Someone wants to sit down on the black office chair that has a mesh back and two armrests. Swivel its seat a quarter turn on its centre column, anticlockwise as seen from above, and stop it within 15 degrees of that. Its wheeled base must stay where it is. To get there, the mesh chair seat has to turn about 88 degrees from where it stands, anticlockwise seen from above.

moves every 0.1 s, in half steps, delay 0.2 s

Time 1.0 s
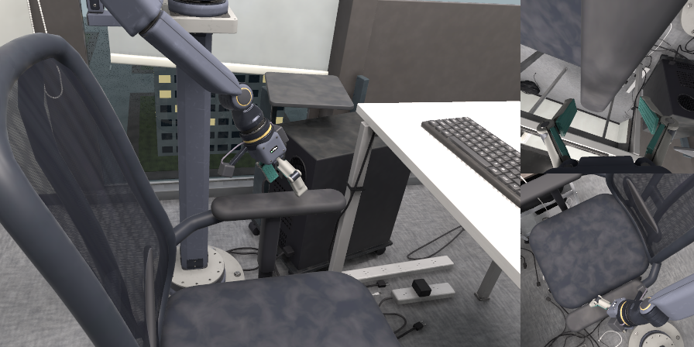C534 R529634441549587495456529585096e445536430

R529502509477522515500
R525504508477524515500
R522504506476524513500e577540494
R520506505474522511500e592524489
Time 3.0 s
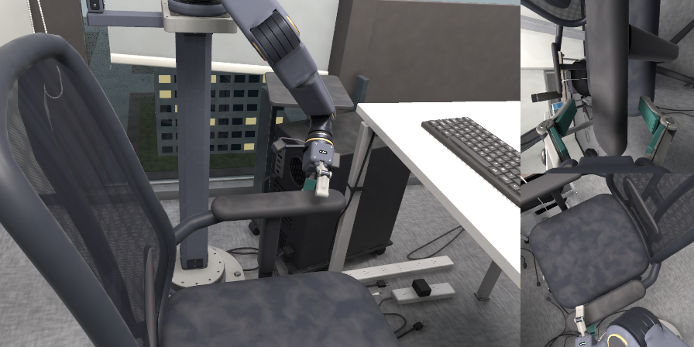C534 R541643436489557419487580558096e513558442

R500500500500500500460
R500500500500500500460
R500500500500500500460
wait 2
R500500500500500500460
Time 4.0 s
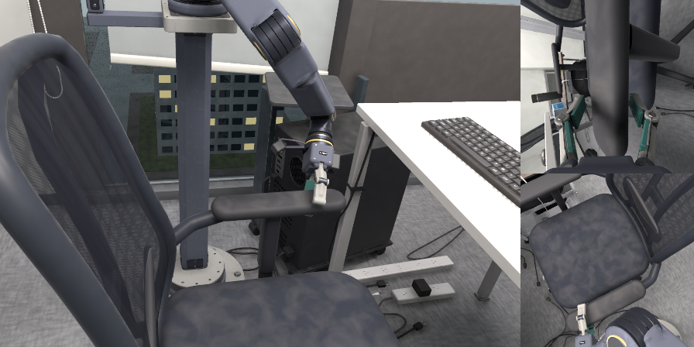C534 R541643436489557419487580558062e513558442

hold
hold
hold
hold
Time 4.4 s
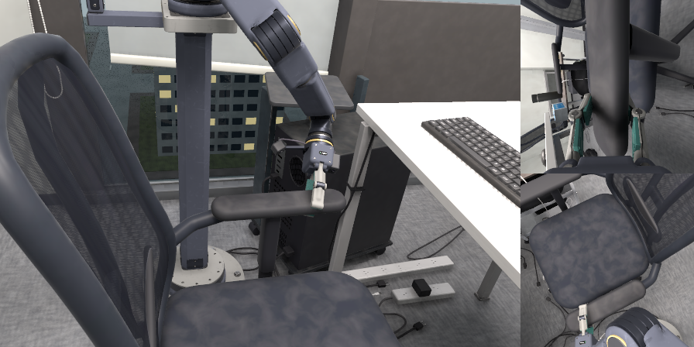C534 R541643436489557419487580558045e513558442

hold
R496500501500498500500
R490500501500494500500e503488497
R476500502500488500500e498484492
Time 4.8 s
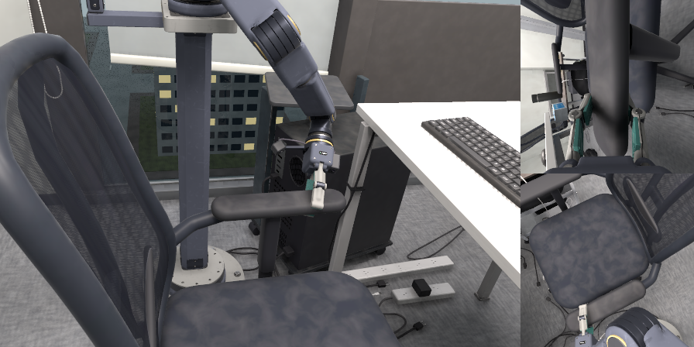C534 R541643436489557419487580558045e513557442

R461500502500482500500
R444500499501474502500
R431500496501470502500
R423500490499466504500
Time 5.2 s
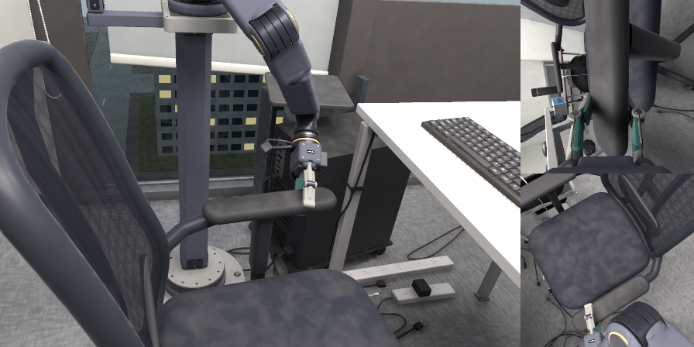C534 R533643436501557418481581556045e511554439

R419500485499466504500
R421500478501466504500
R424500471501466504500
R425500467499466504500
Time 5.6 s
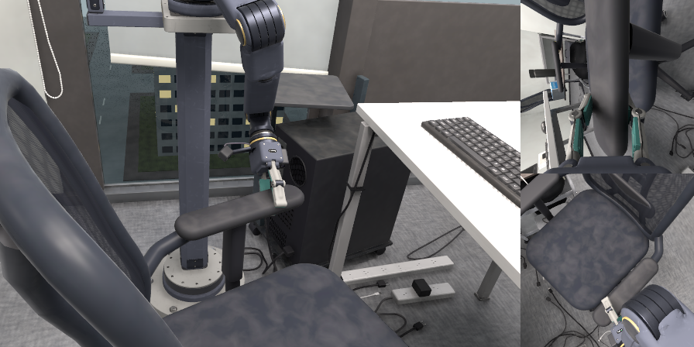C534 R516643434524557421466581548045e504550434

R427500460499468504500
R432500454499468504500
R435502451499468504500e479492491
R438502446499468504500e479496493
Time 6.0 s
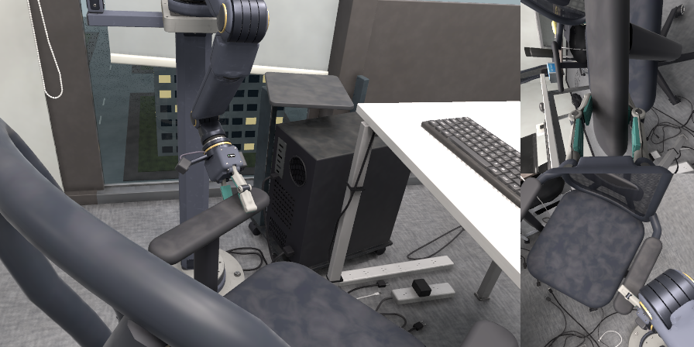C534 R500643426545557431454581536045e497548431

R443502441499468504500e475498492
R445502436499468504500e471502493
R451502433499468504500e470506496
R456502429499468504500e468510496
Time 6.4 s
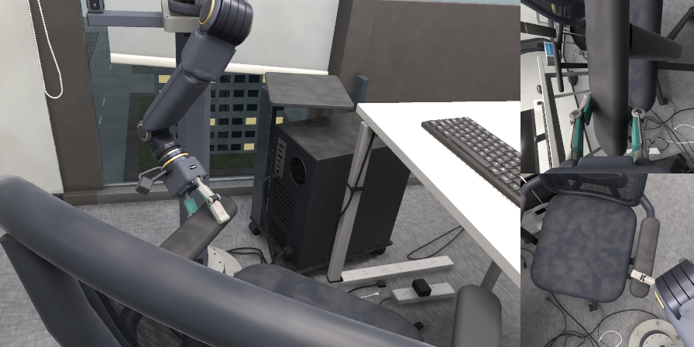C534 R487643415563556446446581522045e490549429

R462502427499468504500e465512499
R468502426497468505500e461516500
R471502425497468503500e455522504
R479502429497472505500
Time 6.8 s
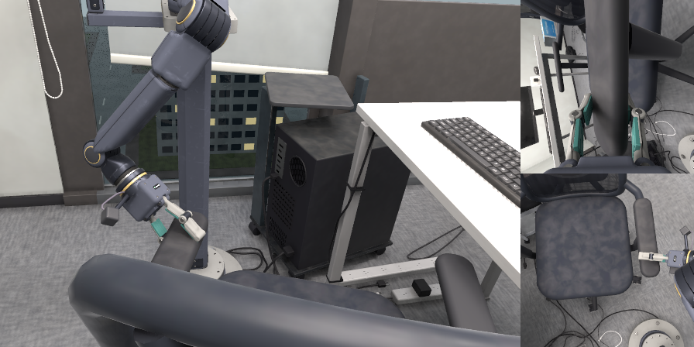C534 R477643400575556466442581506045e480553429

R485502436497476505500
R490502447497480505500
R494502454497484503500
R497502468497490503500
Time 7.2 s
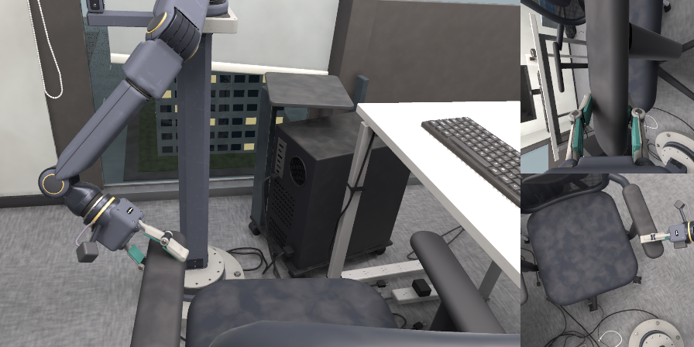C534 R473643386581556483442581493045e467559431

R501502479497496503500
R501502487
hold
hold
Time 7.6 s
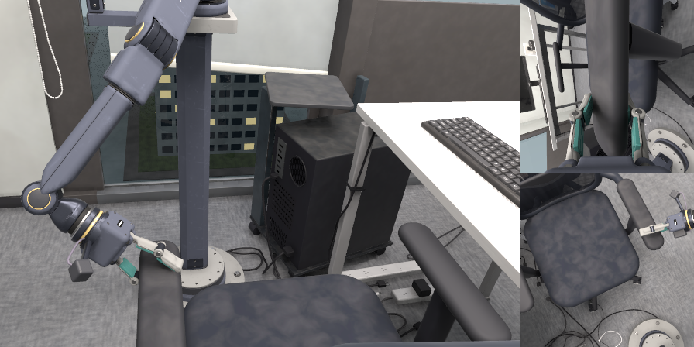C534 R472643382582556489443581489045e460563434

R503502495499502504540
R503502495499502504540
R503502495497502503540
R501500498499502502540
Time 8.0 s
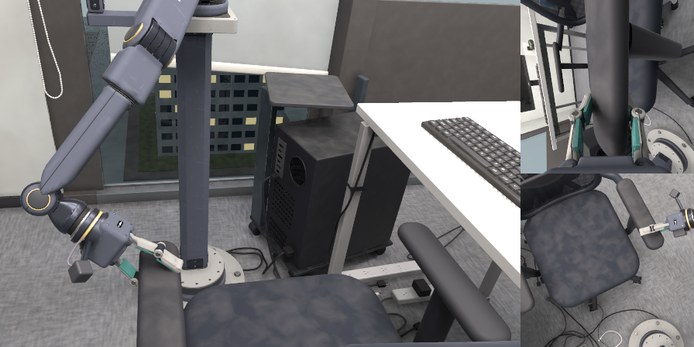C534 R472643382582556489442581489046e460563434

R501500498501502502540
R501500498500502500536
R500500500498500501500
hold
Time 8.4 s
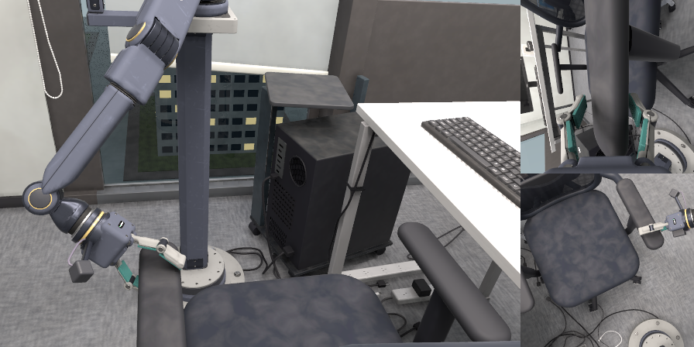C534 R472643381581557488442580489072e461562433

R500500500500500500500
hold
hold
R494496502
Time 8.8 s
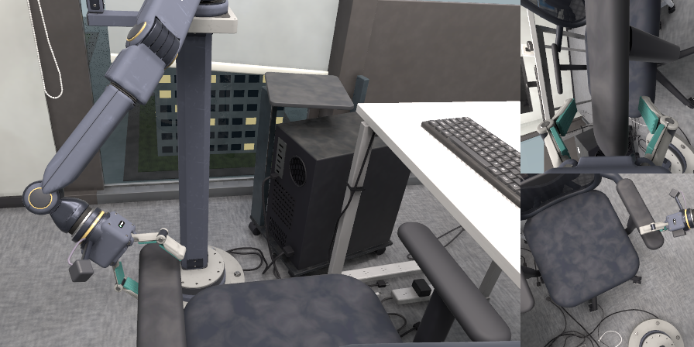C534 R472643381581557487442580488096e462562433

R486490502
R472478505
R458464511
R449456518
R448452522e486456485
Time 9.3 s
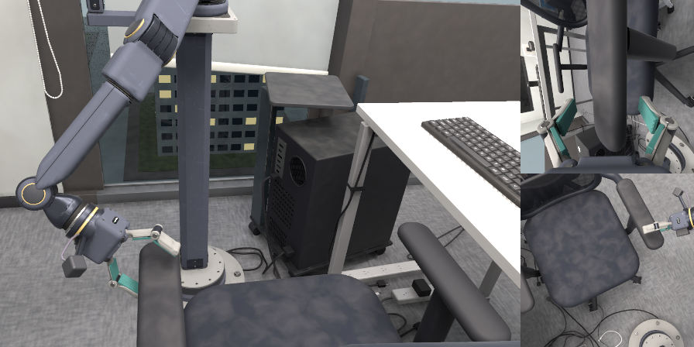C534 R468639382581557487441580488096e460558432

R456448529e491450484
R466448534e496444485
R477458531e499452488
R488472524
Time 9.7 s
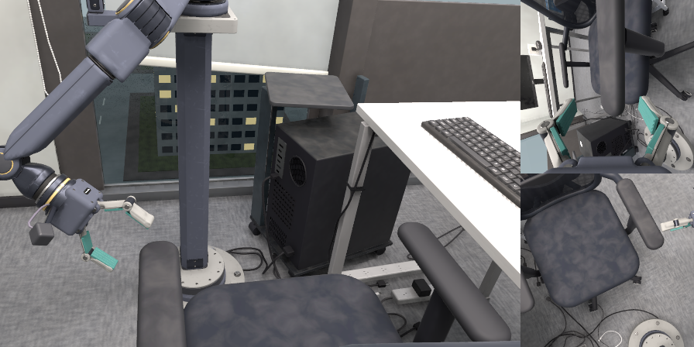C534 R457628388581557487441580488096e459547428

R498484515
hold
hold
hold
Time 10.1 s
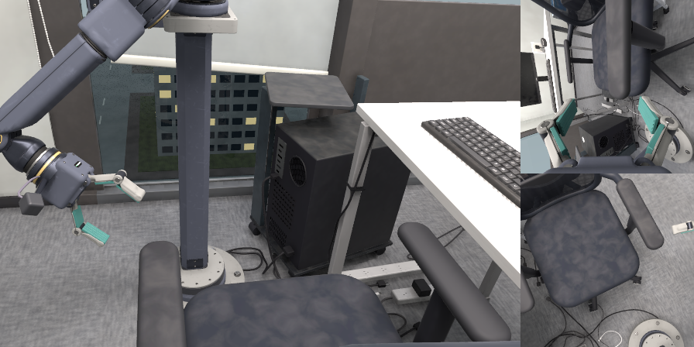C534 R455622392581557487441580488096e460543427

hold
hold
hold
hold
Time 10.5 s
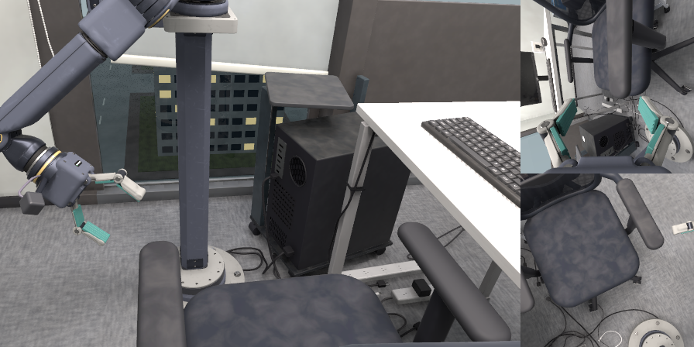C534 R455622392581557487442580488096e460543427

hold
hold
hold
hold
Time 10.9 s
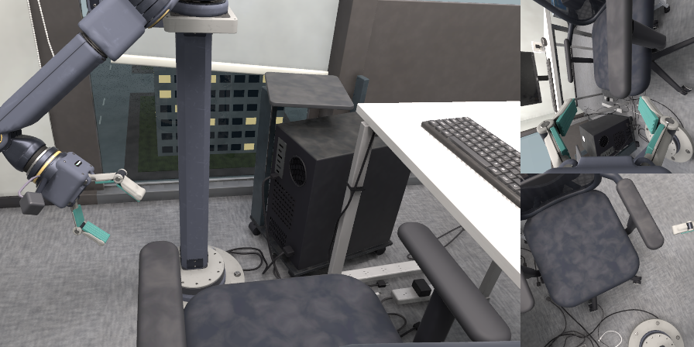C534 R455623392581557487442580488096e460543427

done
